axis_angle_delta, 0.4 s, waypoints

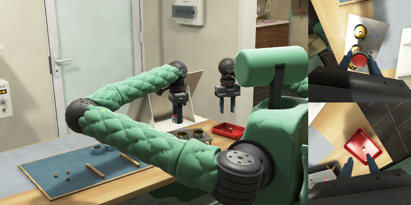R 450 -520 121, 0 0 -100, -71 -71 0, 40. L 542 -221 153, 0 0 -100, 73 -68 0, 46. Camera -335 1214 737, 55 -79 -29, -83 -56 -3

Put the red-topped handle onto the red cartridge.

right position: 0.0 0.0 0.0
left position: -4.8 -4.2 -0.3; rotation: -0.64 0.77 0.08 0.2; gripper: 3.6
